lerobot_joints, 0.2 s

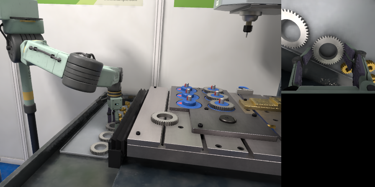R joints 38 86 -109 132 -106 79 -113, 522 163 660, 0 1 -100, -50 87 0, 81. Torso joints 605. Base. Camera 775 -747 1111, -14 95 -29, 99 16 4
{"j1.pos": 37.6, "j2.pos": 85.6, "j3.pos": -109.0, "j4.pos": 132.1, "j5.pos": -106.2, "j6.pos": 78.8, "j7.pos": -113.3, "grip.pos": 68, "t1.pos": 604.6, "forward.pos": 0.0, "left.pos": 0.0, "turn_left.pos": 0.0}

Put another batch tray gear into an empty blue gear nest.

{"j1.pos": 38.1, "j2.pos": 88.2, "j3.pos": -104.5, "j4.pos": 133.7, "j5.pos": -101.4, "j6.pos": 80.5, "j7.pos": -113.0, "grip.pos": 58, "t1.pos": 604.8, "forward.pos": 0.1, "left.pos": 0.0, "turn_left.pos": 0.0}
